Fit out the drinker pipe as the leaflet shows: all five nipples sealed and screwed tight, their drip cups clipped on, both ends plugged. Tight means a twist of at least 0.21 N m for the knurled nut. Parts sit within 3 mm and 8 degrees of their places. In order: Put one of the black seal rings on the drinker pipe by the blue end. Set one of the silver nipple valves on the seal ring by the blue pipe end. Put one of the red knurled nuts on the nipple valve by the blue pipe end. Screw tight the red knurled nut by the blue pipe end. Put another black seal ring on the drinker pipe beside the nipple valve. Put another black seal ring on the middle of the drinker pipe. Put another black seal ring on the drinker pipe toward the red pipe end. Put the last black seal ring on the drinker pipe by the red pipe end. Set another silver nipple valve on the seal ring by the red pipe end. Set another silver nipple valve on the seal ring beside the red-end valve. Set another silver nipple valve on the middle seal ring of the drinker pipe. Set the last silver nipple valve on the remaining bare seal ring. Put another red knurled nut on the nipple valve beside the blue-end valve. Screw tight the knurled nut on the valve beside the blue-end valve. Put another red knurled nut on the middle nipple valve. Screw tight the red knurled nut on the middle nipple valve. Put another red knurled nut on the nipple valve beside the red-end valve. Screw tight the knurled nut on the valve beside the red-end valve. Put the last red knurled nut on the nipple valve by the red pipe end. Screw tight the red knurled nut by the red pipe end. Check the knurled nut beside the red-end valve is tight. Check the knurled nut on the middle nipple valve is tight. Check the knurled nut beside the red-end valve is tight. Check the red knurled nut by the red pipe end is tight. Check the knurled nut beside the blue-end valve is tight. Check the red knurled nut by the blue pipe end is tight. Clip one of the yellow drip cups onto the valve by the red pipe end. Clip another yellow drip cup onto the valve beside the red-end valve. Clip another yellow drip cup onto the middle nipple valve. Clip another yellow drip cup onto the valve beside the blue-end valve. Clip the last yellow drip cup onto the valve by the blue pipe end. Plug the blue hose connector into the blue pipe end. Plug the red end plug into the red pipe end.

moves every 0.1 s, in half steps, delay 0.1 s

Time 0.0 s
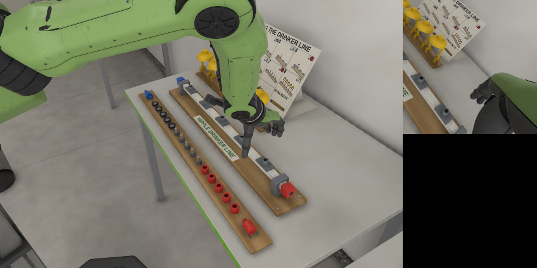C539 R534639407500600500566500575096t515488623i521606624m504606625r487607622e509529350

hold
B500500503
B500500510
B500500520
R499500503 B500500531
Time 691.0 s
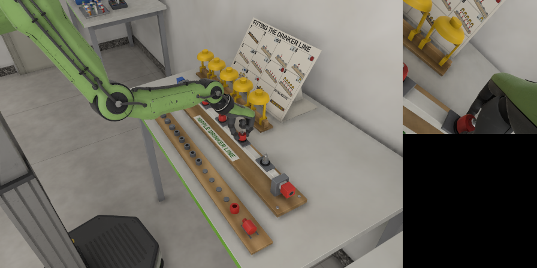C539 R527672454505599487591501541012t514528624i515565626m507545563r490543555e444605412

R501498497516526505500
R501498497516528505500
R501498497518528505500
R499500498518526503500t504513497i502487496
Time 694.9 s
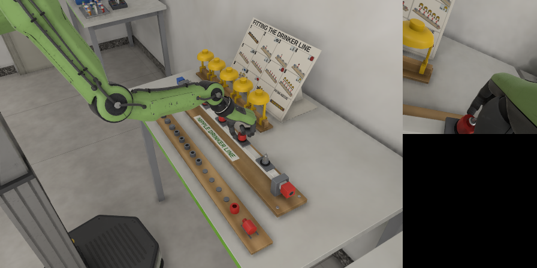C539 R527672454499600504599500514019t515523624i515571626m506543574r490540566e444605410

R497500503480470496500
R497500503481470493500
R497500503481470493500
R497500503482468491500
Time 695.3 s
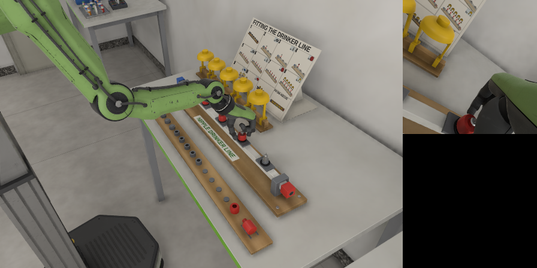C539 R527672454503599490593500536019t515523624i515571626m506543574r490540566e444605411

R497500503482468491500
R497502503482470491500
R497500503484470490500
R495502504484470488500
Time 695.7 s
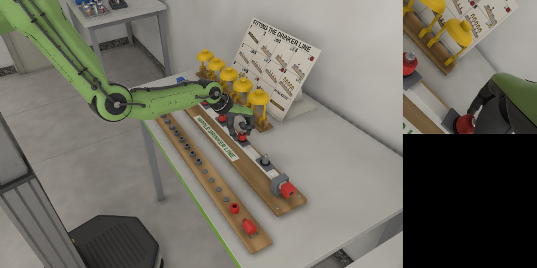C539 R527672454513597479583500555019t515523624i515571626m506543574r490540566e443605411

R495502504484470488500
R494502502485470486500
R496502501485470484500
R496502501485470484500
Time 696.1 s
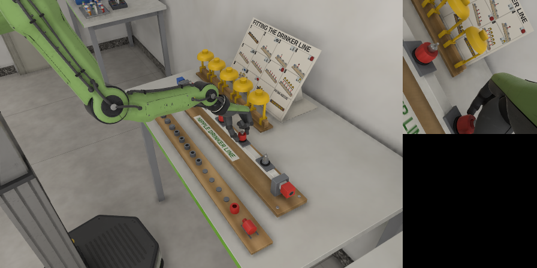C539 R527673454527592473569500572019t515523624i515571626m506543574r490540566e440606411

R496500501486472483500
R496502499488472481500
R496502499488474481500
R496502499488476483500
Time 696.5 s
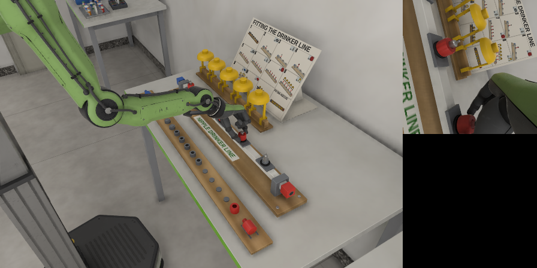C539 R527672454544585472553500585019t515523624i515571626m506543574r490540566e437607409

R496502499492484488500
R498502501498492492500
hold
R500500500500500500500
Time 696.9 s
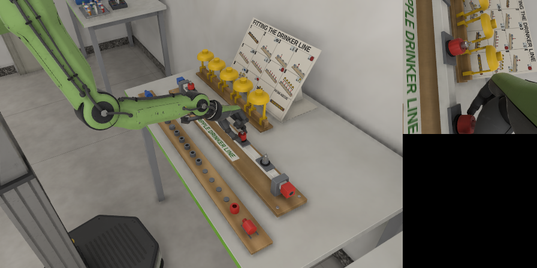C539 R527673454554580473545500589019t515523624i515571626m506543574r490540566e435608407

hold
hold
Rt500504500i500494500
hold
Rt500504500i500494500
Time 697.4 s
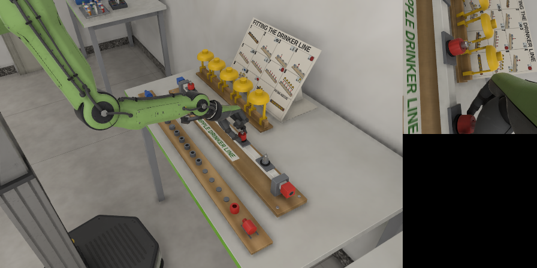C539 R527672454553580473545500589016t516525624i515568626m506543574r490540566e435608407

Rt500504500i500498499
Rt499500500i500497499
Rt500505499i501492498m500500499r500500499
Rt501511497i502486496m501500497r500500497
Rt501515496i502483495
R500500500501504504500m500500497r500500497
R500500500505510509500m500500497r500500497
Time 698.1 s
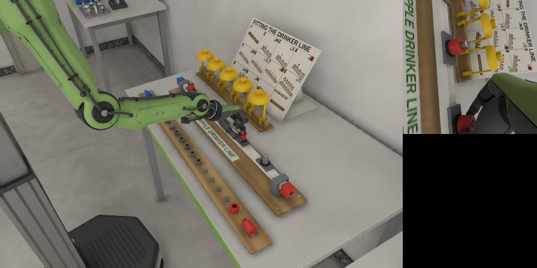C539 R527673454553580473545500589011t515528624i515565625m507543572r490540563e435608407

R502498499509518514500m500500497
R502498499509522516500m500500497r500500497
R504498499512524517500m500500497
R504498499512526517500t503514496m500500497r500501497
